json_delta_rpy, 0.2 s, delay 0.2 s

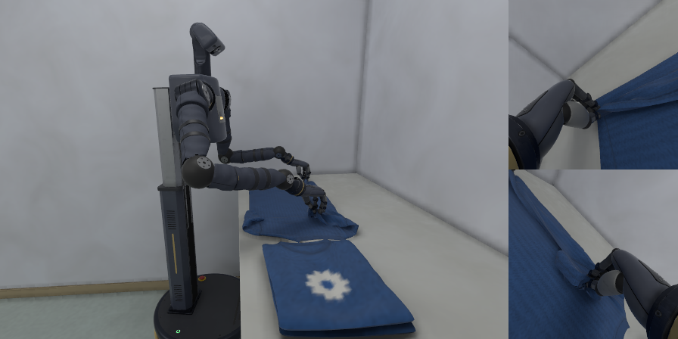R 523 -182 51, 28 18 -94, 79 51 34, 0, tips 15 40 125, 22 51 126, 1 50 126, -12 47 122, -28 49 109. L 532 325 35, 27 6 -96, -94 -20 -28, 0, tips 14 -37 125, 21 -50 126, 4 -51 126, -13 -47 122, -28 -49 109. Base. Camera 378 -1178 447, -9 97 -23, 100 9 -2

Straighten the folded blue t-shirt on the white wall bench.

{"right": {"position": {"x": -2.2, "y": -0.9, "z": -6.4}}, "left": {"position": {"x": -7.2, "y": -0.2, "z": -4.4}, "rotation": {"roll": 0.0, "pitch": -0.7, "yaw": 0.0}}}
